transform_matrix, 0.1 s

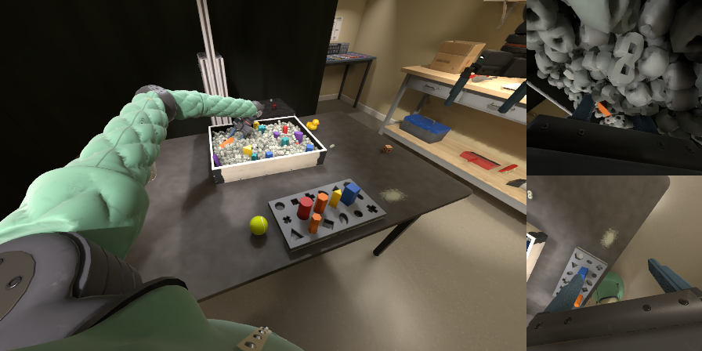R 834 -303 400, 0 0 -100, 0 -100 0, 110. L 868 552 51, -49 44 -76, -25 -90 -36, 53. Base. Head 24 42. Camera 141 35 589, 67 30 -68, 41 -91 0
right matrix: 1.000 0.000 -0.002 0.834 0.000 -1.000 -0.001 -0.303 -0.002 0.001 -1.000 0.400; gripper: 0.110
left matrix: 0.836 -0.254 -0.486 0.868 -0.017 -0.898 0.440 0.552 -0.548 -0.359 -0.755 0.051; gripper: 0.053
base: 0.000 0.000 0.000
head: 0.423 0.736

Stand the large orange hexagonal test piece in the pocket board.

right matrix: 1.000 0.000 -0.003 0.834 0.000 -1.000 -0.001 -0.303 -0.003 0.001 -1.000 0.399
left matrix: 0.836 -0.254 -0.486 0.868 -0.017 -0.898 0.441 0.551 -0.548 -0.360 -0.755 0.052; gripper: 0.018
